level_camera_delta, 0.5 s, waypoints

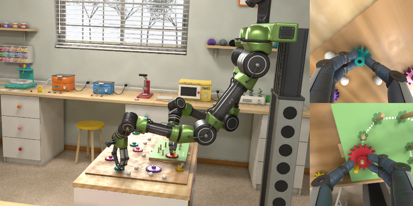R 117 604 1782, 0 100 0, 22 0 98, 27, tips 0 -22 146, 12 21 147, -12 21 147. L -144 633 1612, 0 100 -1, -65 0 76, 13, tips 0 14 145, 12 -15 146, -12 -16 147. Base. Camera 1434, 1 20 98, 100 -4 0

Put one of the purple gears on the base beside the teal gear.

R507481574500512500501t500499500i500501500m500500500 L579449574500507500487t500492498i500505499m500507498 B500500500
